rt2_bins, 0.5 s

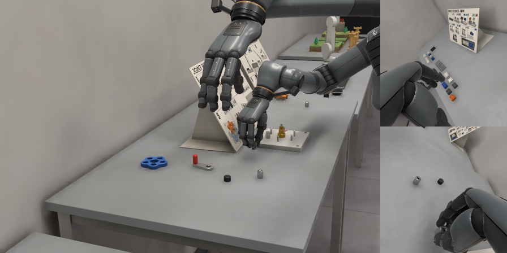R 445 183 870, -1 1 -100, 37 93 1, 7, tips 17 34 123, 25 59 124, 6 57 125, -13 40 61. L 349 699 1153, 0 0 -100, -15 -99 0, 96, tips 17 13 122, 29 -106 123, 6 -107 125, -18 -107 121. Camera 48 1517 1373, 39 -87 -31, -91 -40 -3

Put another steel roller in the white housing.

0 104 52 143 133 130 111 255 128 131 127 128 126 128 128 127 127 128 129 126 128 128 128 128 128 128 0 128 128 128 128 128 128 128 128 128 128 128 128
